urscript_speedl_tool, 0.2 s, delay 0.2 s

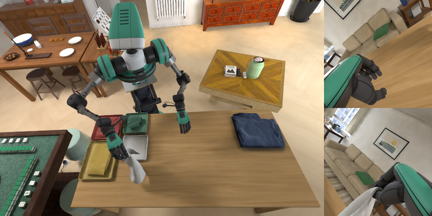R -269 799 312, 34 79 -51, 44 -61 -66, 0, tips 15 38 125, 20 51 126, 4 48 126, -12 47 122, -28 49 110. L 46 954 542, 4 97 -24, -16 24 96, 30, tips 15 -24 124, 21 -69 125, 4 -69 125, -12 -70 121, -27 -72 109. Base. Camera 1108, -7 79 61, 100 9 0

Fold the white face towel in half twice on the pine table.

speedl(in_tool([0.118, 0.046, -0.096, 0.01, -0.04, 0.06]), a=5) # right
rq_move(255) # right
set_thumb([0.000, 0.000, 0.000]) # right
set_index([0.000, 0.000, 0.000]) # right
set_middle([0.000, 0.000, 0.000]) # right
set_ring([0.000, 0.000, 0.000]) # right
set_little([0.000, 0.000, 0.000]) # right
speedl(in_tool([0.000, 0.000, 0.000, 0.00, 0.00, 0.00]), a=5) # left
rq_move(176) # left
set_thumb([0.000, 0.000, 0.000]) # left
set_index([0.000, 0.000, 0.000]) # left
set_middle([0.000, 0.000, 0.000]) # left
set_ring([0.000, 0.000, 0.000]) # left
set_little([0.000, 0.000, 0.000]) # left
set_base([0.000, 0.000, 0.00])
